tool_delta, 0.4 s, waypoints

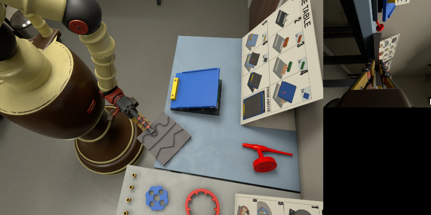R -145 788 256, 70 0 -71, 0 -100 0, 10. Camera 793, -12 91 41, 99 13 0

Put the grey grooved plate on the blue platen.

R533551489497481507490
